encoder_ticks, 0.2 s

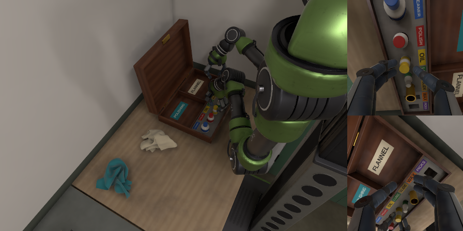R joints 24 -11 118 35 -87 120, 411 -300 119, -1 0 -100, -77 -64 0, 34, tips 0 -26 145, 12 25 146, -12 25 147. L joints -60 2 98 -26 -73 -132, 335 -146 81, -5 -2 -100, 97 -26 -4, 32, tips 0 25 146, 12 -24 147, -12 -24 147. Torso joints 736. Base. Camera 114 593 983, 33 -52 -79, -87 -49 -3
2323,1920,3388,2448,1056,3418,34,0,-26,145,12,25,146,-12,25,147,1362,2075,3160,1752,1221,543,32,0,25,146,12,-24,147,-12,-24,147,736,0,0,2048

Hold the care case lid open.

2323,1920,3388,2448,1056,3418,34,0,-25,145,12,25,146,-12,25,147,1363,2077,3200,1757,1183,524,31,0,24,146,12,-24,147,-12,-24,147,736,0,0,2048
